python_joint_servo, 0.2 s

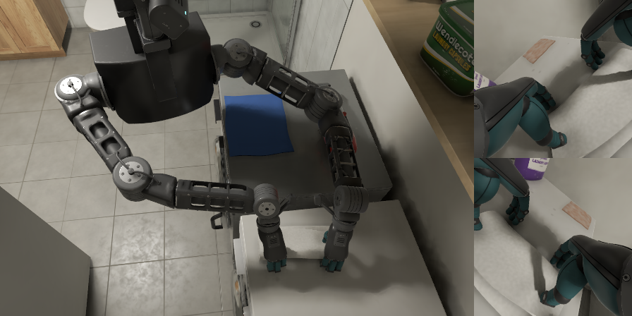R joints 82 -12 -92 54 -126 77 -102, 597 174 868, -10 4 -99, 99 -10 -11, 57, tips 14 10 125, 21 82 125, 4 81 125, -13 83 121. L joints 62 50 -59 78 77 -63 -9, 652 320 868, -9 3 -100, -86 50 9, 57, tips 16 -10 125, 21 -82 125, 4 -82 125, -13 -82 122. Torso joints 512. Base. Camera 836 -49 1873, -50 20 -84, 35 94 1
right.servo_j([1.433, -0.217, -1.598, 0.949, -2.205, 1.336, -1.775])
right.gripper.move(0.057)
right.move_thumb(0.014, 0.010, 0.125)
right.move_index(0.021, 0.082, 0.125)
right.move_middle(0.004, 0.081, 0.125)
right.move_ring(-0.013, 0.083, 0.121)
left.servo_j([1.079, 0.880, -1.023, 1.355, 1.345, -1.103, -0.163])
left.gripper.move(0.057)
left.move_thumb(0.016, -0.010, 0.125)
left.move_index(0.021, -0.082, 0.125)
left.move_middle(0.004, -0.082, 0.125)
left.move_ring(-0.013, -0.082, 0.122)
torso.move(0.512)
base.move(0.000, 0.000, 0.000)

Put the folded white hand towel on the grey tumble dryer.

right.servo_j([1.430, -0.214, -1.602, 0.956, -2.208, 1.335, -1.768])
right.gripper.move(0.053)
right.move_thumb(0.016, 0.014, 0.124)
right.move_middle(0.005, 0.083, 0.126)
right.move_ring(-0.012, 0.082, 0.122)
left.servo_j([1.071, 0.885, -1.024, 1.362, 1.345, -1.095, -0.162])
left.gripper.move(0.052)
left.move_thumb(0.014, -0.015, 0.123)
left.move_index(0.021, -0.082, 0.124)
left.move_ring(-0.013, -0.083, 0.122)
